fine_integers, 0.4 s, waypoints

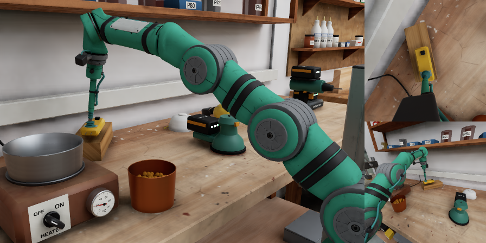R 147 -763 999, 2 -21 -98, -71 69 -16, 0. Camera 648 138 1276, -69 -68 -25, -70 71 1
14650,-76315,99887,11745,-28324,3146,0

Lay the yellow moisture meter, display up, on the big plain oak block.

14712,-76545,99958,11692,-28304,3217,0
